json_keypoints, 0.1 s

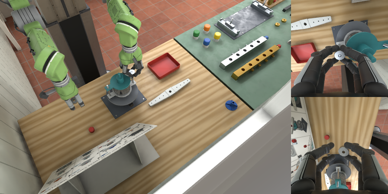R 501 -219 170, 0 1 -100, -100 1 0, 24, tips 18 -21 147, 18 20 146, -18 21 146, -18 -21 146. L 514 60 177, 0 0 -100, -21 -98 0, 1, tips 19 8 148, 18 -8 147, -18 -8 148, -18 9 148. Base. Camera 1017 -221 901, -42 30 -85, 58 81 0
{"right": {"points": [500.1, -219.3, 289.5, 522.6, -218.9, 169.6, 478.4, -218.5, 169.4], "thumb": [18.5, -20.5, 146.8], "index": [18.4, 19.7, 146.1], "middle": [-18.4, 20.6, 146.5], "ring": [-18.4, -20.9, 146.5]}, "left": {"points": [513.9, 60.5, 296.8, 511.4, 50.0, 176.8, 515.7, 70.1, 176.7], "thumb": [18.8, 8.2, 147.6], "index": [18.4, -8.3, 147.4], "middle": [-18.4, -8.5, 147.7], "ring": [-18.4, 9.4, 147.7]}, "base": [0.0, 0.0, 0.000]}

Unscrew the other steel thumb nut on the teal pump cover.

{"right": {"points": [500.6, -219.0, 289.5, 523.0, -218.6, 169.6, 478.9, -218.2, 169.5], "thumb": [18.5, -20.4, 146.8], "index": [18.4, 19.6, 145.9], "middle": [-18.4, 20.0, 146.2], "ring": [-18.4, -21.8, 146.5]}, "left": {"points": [514.9, 61.0, 296.1, 517.9, 51.0, 176.1, 511.6, 70.0, 176.1], "thumb": [18.8, -4.7, 141.6], "index": [18.4, 9.7, 138.4], "middle": [-18.4, 9.5, 138.7], "ring": [-18.4, -8.7, 138.7]}, "base": [-0.1, -0.1, 0.000]}
